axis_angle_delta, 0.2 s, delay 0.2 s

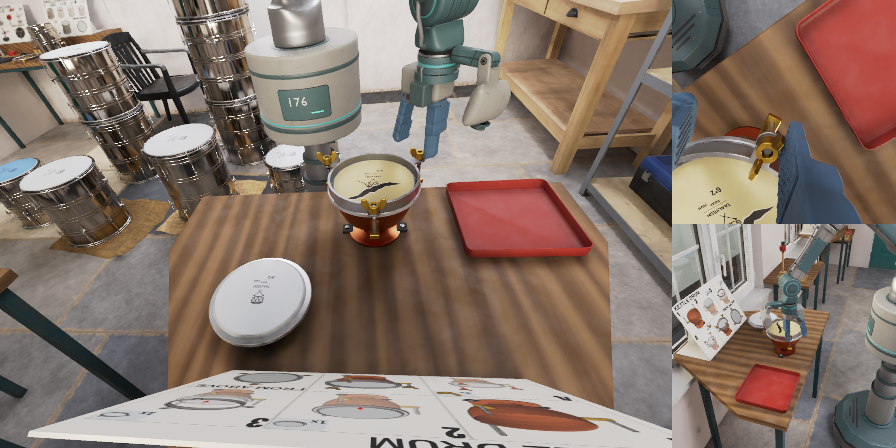R 527 265 158, 0 0 -100, 82 57 0, 64. Base. Camera 1077 107 476, -75 -5 -66, 2 99 -10

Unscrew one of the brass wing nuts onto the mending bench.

position: -3.3 -1.2 0.0; rotation: 0.97 0.24 -0.04 0.3
base: 0.0 0.0 0.0
